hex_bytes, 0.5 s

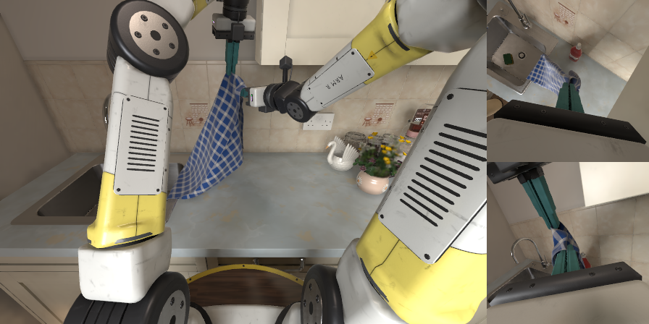R 2 124 665, -53 9 85, 85 0 53, 2. L -41 62 693, -12 94 32, 94 1 34, 2. Head 0 30. Camera 1427, 0 50 86, 100 0 0

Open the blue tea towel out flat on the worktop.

7A88F0725878755702FF97306278B67C37CF905A25800800
